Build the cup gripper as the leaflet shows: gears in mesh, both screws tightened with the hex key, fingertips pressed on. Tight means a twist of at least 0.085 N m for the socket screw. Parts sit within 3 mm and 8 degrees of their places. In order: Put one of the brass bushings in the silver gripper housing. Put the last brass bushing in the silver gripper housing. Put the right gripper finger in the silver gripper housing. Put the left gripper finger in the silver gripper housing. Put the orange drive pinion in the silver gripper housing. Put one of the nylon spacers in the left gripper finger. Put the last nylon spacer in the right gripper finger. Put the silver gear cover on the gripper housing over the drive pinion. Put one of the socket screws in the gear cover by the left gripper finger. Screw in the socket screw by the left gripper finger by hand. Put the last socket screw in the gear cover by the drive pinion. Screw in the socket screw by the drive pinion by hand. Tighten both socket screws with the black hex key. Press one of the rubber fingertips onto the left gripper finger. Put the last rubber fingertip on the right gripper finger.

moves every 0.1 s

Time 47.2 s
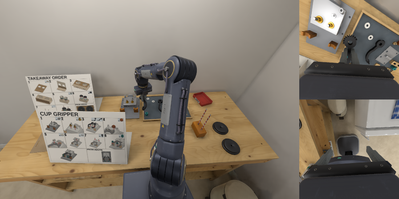C545 R602609229500600500510500401110e549533173 L487645398500600500591500541010e525550338 E584545

L455495505
L461503503500499500500
L466509501
L477509499
L486506498
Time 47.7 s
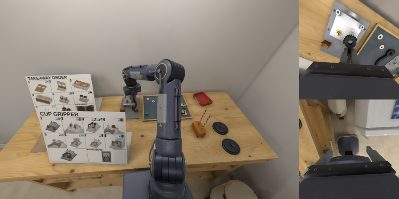C545 R602609229500600500510500401110e549533173 L470647399500600500590500543010e519557345 E584545

L494502498
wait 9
L500500499
hold
hold
hold
hold
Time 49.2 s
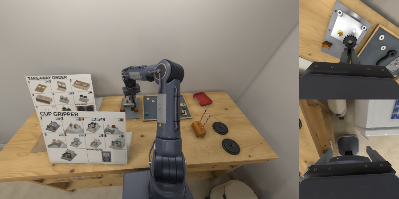C545 R602609229500600500510500401110e549533173 L470648399500600500591500543010e518558346 E584545

L499501499
L499503499e503504504
L499504499500499500500
L499503499
L499503499
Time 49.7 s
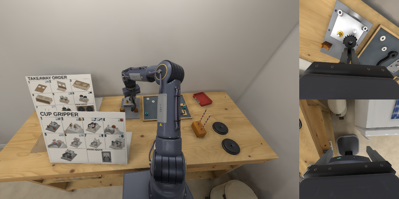C545 R602609229500600500510500401110e549533173 L469650399500600500590500543010e519559347 E584545

L499503499
L500504499
L500503498
hold
hold
hold
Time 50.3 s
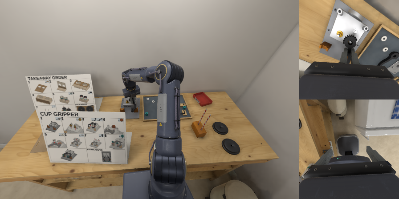C545 R602609229500600500510500401110e549533173 L469652399500600500590500543010e519560348 E584545

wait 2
L499499500
L499500500
L499501500
L499501500
L499501500
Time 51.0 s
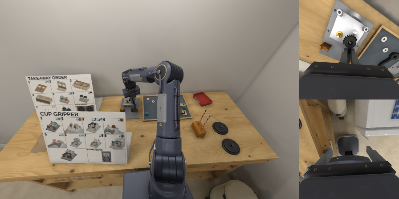C545 R602609229500600500510500401110e549533173 L469652399500600500590500543010e519560348 E584545

L500502499
L500502499
L500502499
L500502499
L500503499
L499499499500500500500
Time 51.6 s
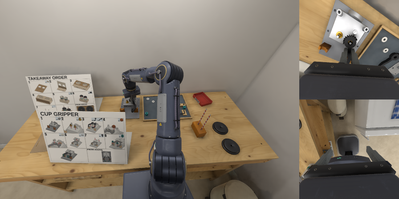C545 R602609229500600500510500401110e549533173 L469653400500600501590500543010e519561349 E584545

hold
hold
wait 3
L500499499
L500499498
hold
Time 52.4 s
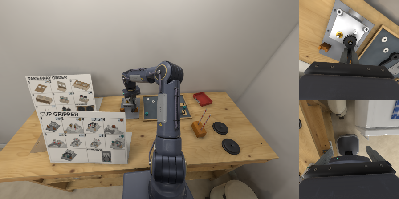C545 R602609229500600500510500401110e549533173 L469653399500600500590500543010e519560348 E584545

L500500498
hold
hold
hold
L499501499
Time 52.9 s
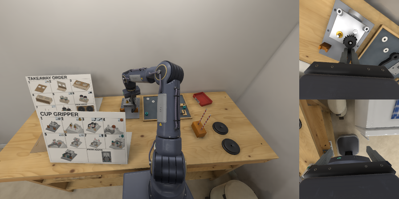C545 R602609229500600500510500401110e549533173 L469653399500600501590500543010e519560348 E584545

hold
L500499499
hold
hold
L499499499
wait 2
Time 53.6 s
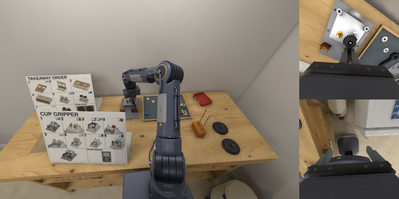C545 R602609229500600500510500401110e549533173 L469653399500600500590500543010e519560348 E584545

hold
L499500499
L499501499
hold
L499502499
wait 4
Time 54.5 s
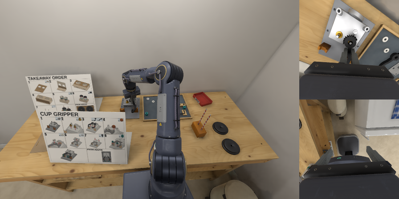C545 R602609229500600500510500401110e549533173 L469654399500600500590500543010e519561349 E584545

L499499499
L500500499
L500501499
L500502499500500499500
L500502499
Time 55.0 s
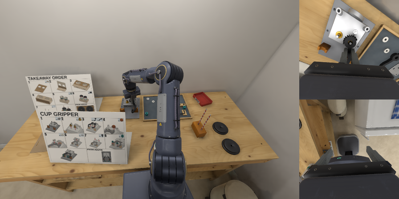C545 R602609229500600500510500401110e549533173 L469655399500600501590500543010e519561349 E584545

L499501499
L500501499
L500502499
L500502499
L499502499
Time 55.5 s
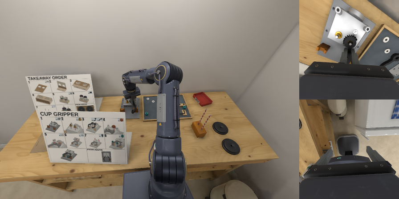C545 R602609229500600500510500401110e549533173 L469656399501600500590499543010e518562349 E584545

L499501499
L499502499
L499501499500500500500
L500501499
hold
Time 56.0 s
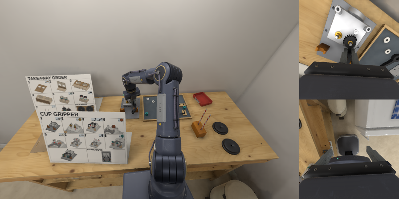C545 R602609229500600500510500401110e549533173 L470657399501600500590499544010e518562350 E584545

L500501499500500500500
L500502499
hold
hold
L500502499499500499500
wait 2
L500501499500500500500
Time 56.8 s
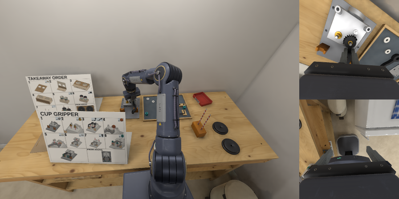C545 R602609229500600500510500401110e549533173 L469657399501600499590499544010e518563350 E584545

L499499499
hold
hold
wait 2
L500499499500500500515
L500499499500500500511
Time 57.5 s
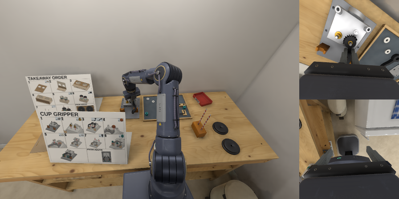C545 R602609229500600500510500401110e549533173 L470657399501600499590499544010e518562350 E584545

hold
hold
hold
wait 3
L499500499
hold
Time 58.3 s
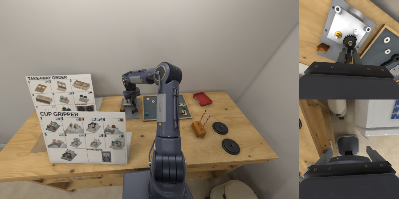C545 R602609229500600500510500401110e549533173 L470657399501600499590499544021e518562350 E584545

hold
hold
L499494499
L499489499
L500479499
L502473499500501500500
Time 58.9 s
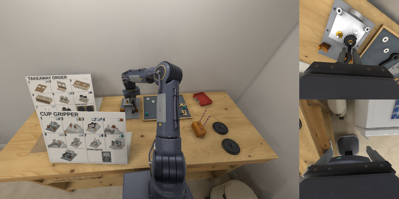C545 R602609229500600500510500401110e549533173 L469653399501600499590499544021e518561348 E584545

L510473500500504500500
L520480501500508500500
L531490502500512500500
L536498502500514500500
L540502503501516500500
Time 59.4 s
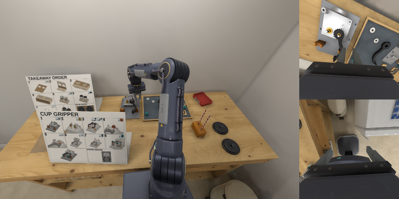C545 R602609229500600500510500401110e549533173 L481645400501600499595500530021e522554342 E584545

L542503504501517500500
L541504504500516500500
L542504506500516500500
L541504506500516500500
L542504506501516500500
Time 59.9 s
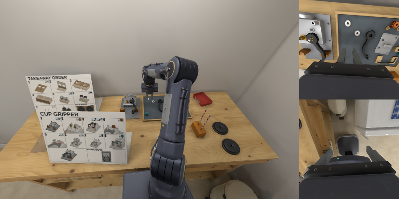C545 R602609229500600500510500401110e549533173 L502647403500600500600500501021e528551339 E584545

L539508506501514500500
L534513505500511500500
L525520504500507500500
L516523503
L510520501
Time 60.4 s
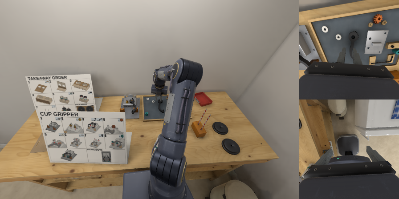C545 R602609229500600500510500401110e549533173 L518655406500600500599500484021e533555341 E584545

L505512501
L501505500
hold
hold
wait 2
L500501499
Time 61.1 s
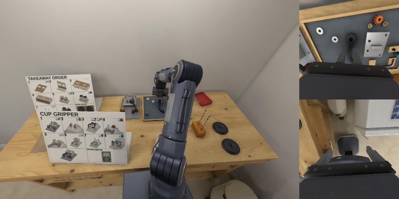C545 R602609229500600500510500401110e549533173 L520659406500600500599500484021e534556342 E584545

L502504500
L502507500
L502508500
L501509499
L500510499
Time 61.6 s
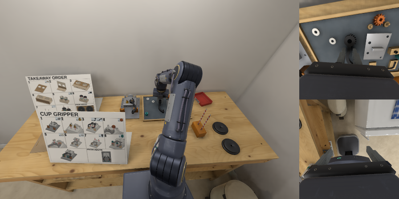C545 R602609229500600500510500401110e549533173 L521663407500600500599500484021e535558344 E584545

L499508499
L500506499
L500503499
L499502498
hold
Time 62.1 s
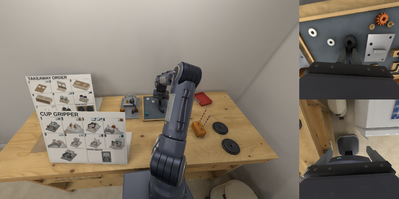C545 R602609229500600500510500401110e549533173 L521666406500600500599500484021e535560345 E584545

hold
hold
L499499500500500500479
hold
L499499499
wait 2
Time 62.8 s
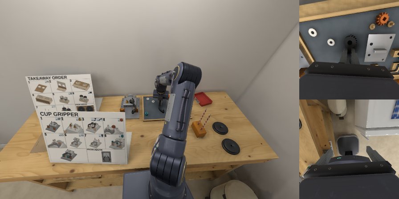C545 R602609229500600500510500401110e549533173 L521666407500600500599500484011e535560345 E584545

hold
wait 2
L500494499
L500488500
L500479500
L500472500
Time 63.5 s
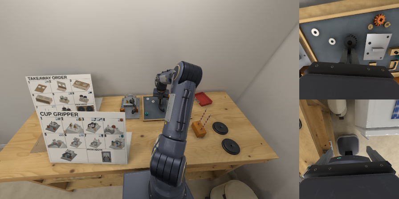C545 R602609229500600500510500401110e549533173 L521663407500600500599500484010e535558344 E584545

L500464499
L497461498500501500500
L489466497500502499500
L478476495
L466486494500503500500
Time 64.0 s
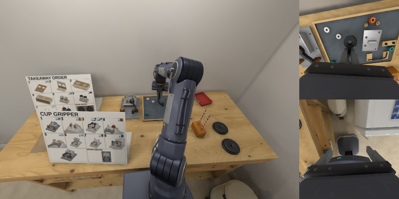C545 R602609229500600500510500401110e549533173 L517646406501600500598499482010e531551338 E584545

L458493493500504500500
L455497493500505500500e490502504
L453497494500505500500
L454497494500505500500
L456497494500504500500
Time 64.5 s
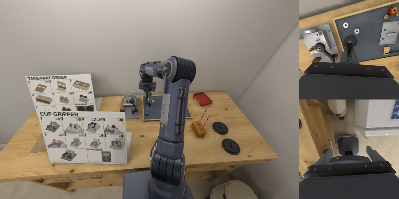C545 R602609229500600500510500401110e549533173 L497643404501600500597499475010e524551339 E584545

L458498493500504501500
L457497492500504501500
L455497493500505500500
L456498494500504500500
L457501495500504500500
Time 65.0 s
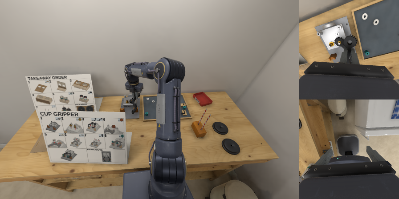C545 R602609229500600500510500401110e549533173 L475643401501600500595499467010e517554343 E584545

L459504494500504500500
L464509494
L469513494
L478513496
L488508498
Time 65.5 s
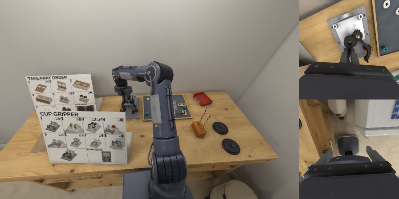C545 R602609229500600500510500401110e549533173 L456648398501600500593499464010e509561348 E584545

L495503498
hold
L499499499
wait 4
L500500499
L500500500
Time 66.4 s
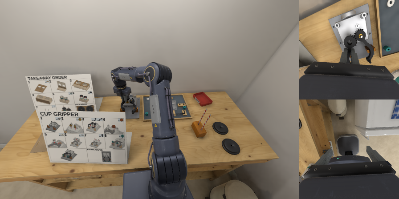C545 R602609229500600500510500401110e549533173 L455649398500600500593499464010e508562349 E584545

L500501500
L500502500
L499503499
L499502499
L499503499
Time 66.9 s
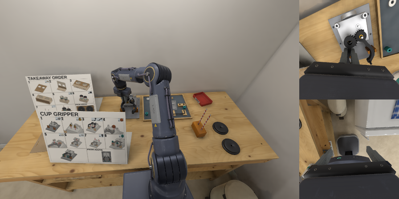C545 R602609229500600500510500401110e549533173 L454650398500600500593499464010e508562349 E584545

L499503499
L499503499
L500502499
L500502499
L500502499
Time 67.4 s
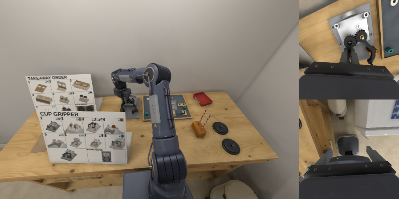C545 R602609229500600500510500401110e549533173 L454652398501600500593499464010e507563350 E584545

hold
L500501499
L500501499
L500502500
L500503500
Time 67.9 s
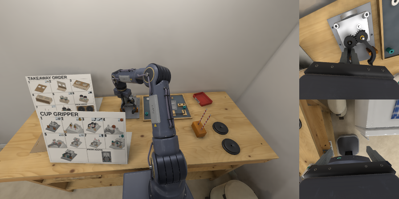C545 R602609229500600500510500401110e549533173 L454653399501600500593499464010e507564350 E584545

L499504499
L500499499
hold
hold
hold
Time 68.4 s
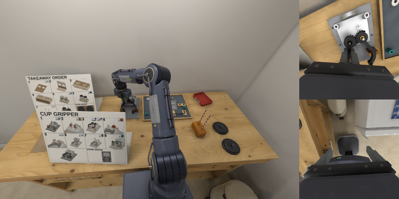C545 R602609229500600500510500401110e549533173 L454653399501600500593499464010e507564350 E584545

hold
hold
L499499498
hold
L500499498
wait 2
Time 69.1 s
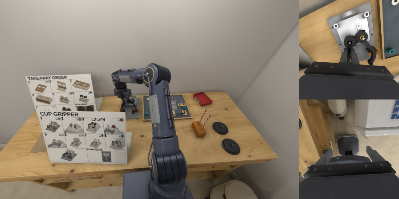C545 R602609229500600500510500401110e549533173 L454653398500600500593499464010e507564350 E584545

hold
L499500499
L499501499
L500502499
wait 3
L500502498
hold
L499501499
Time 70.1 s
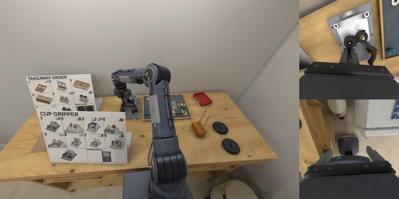C545 R602609229500600500510500401110e549533173 L454653399501600501593500464010e507563350 E584545

hold
L500501500
L501501499
L502502499
L502501498
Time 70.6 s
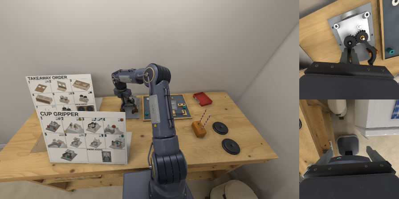C545 R602609229500600500510500401110e549533173 L454653399500600500593500464010e507564350 E584545

hold
L501501497
L501502496
hold
L499501498
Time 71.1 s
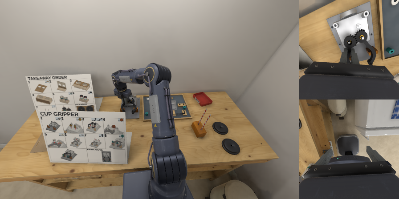C545 R602609229500600500510500401110e549533173 L455653398500600501593500464010e508563350 E584545

L498501498
L497501499
L497501500
hold
L500500499
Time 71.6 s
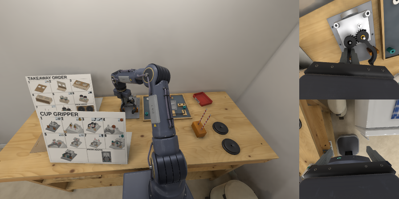C545 R602609229500600500510500401110e549533173 L454654398501600499593499464010e507564350 E584545

hold
L500501499
L500501499
L500502499
L500502499
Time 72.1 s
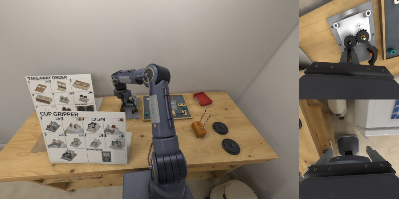C545 R602609229500600500510500401110e549533173 L454655398501600500593499464010e507564350 E584545

L500502499
L500501499
L500501499
L500502499
L500502499
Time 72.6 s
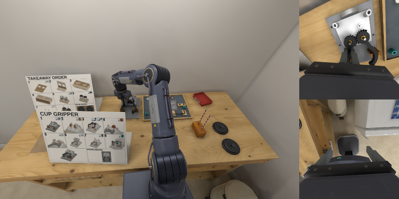C545 R602609229500600500510500401110e549533173 L454656398500600500593499464010e507565351 E584545

L499501499
L500501499
L500501499
L500502499500501500500
L500502499
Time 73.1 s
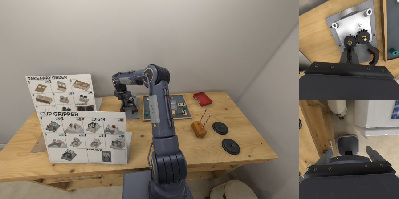C545 R602609229500600500510500401110e549533173 L454657398500600500593500463010e507565351 E584545

hold
L500503499
hold
L500502499
hold
L500501499500499500500
L500499499500500500500
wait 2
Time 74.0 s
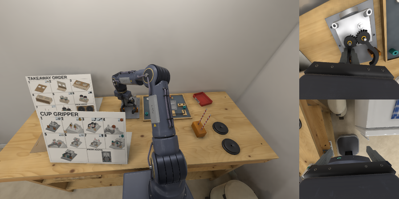C545 R602609229500600500510500401110e549533173 L454657398500600500593500463010e507565351 E584545

hold
hold
L499499499500500500514
L499499499500500500511
hold
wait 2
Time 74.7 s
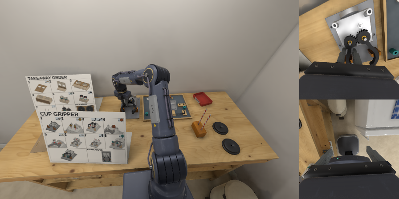C545 R602609229500600500510500401110e549533173 L454657398500600500593500463021e507565351 E584545

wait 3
L500495499
L501490499500500500505
L501481499
L503474500500499500500
L509473504500496500500
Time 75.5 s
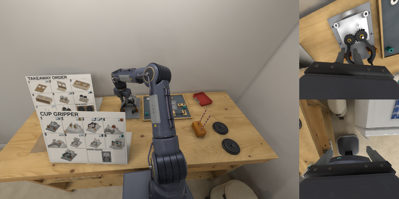C545 R602609229500600500510500401110e549533173 L455650398500600500593500463026e508562349 E584545

L516476510500493500497
L524484516499489500500
L530490520499486500500
L534495521499485500507
L533496520499485500500
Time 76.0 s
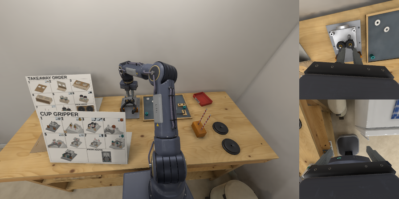C545 R602609229500600500510500401110e549533173 L465643405500600499598500480023e514561349 E584545

L530496519499486500500
L525496517499488500500
L519497512500491500500
L512498507500494500500
L505499502
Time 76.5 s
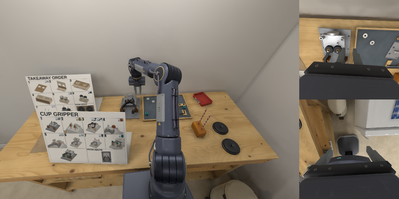C545 R602609229500600500510500401110e549533173 L479641414500600497600500501023e518564351 E584545

hold
hold
hold
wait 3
L503499500
L507500501501500500500
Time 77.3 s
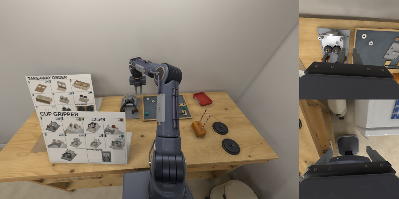C545 R602609229500600500510500401110e549533173 L480642415500600497600500502023e519564351 E584545

L515500502
L522501502502499500500
L529503502502499500500
L532504502502499500500
L533503503502499500500
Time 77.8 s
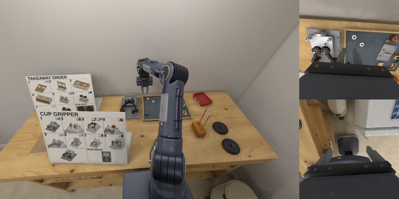C545 R602609229500600500510500401110e549533173 L493643416500600500600500503023e524561349 E584545

L534503504503499500500
L534502504502499500500
L533502504502499500500
L533503504502498500500
L533503504503498500500e517500497
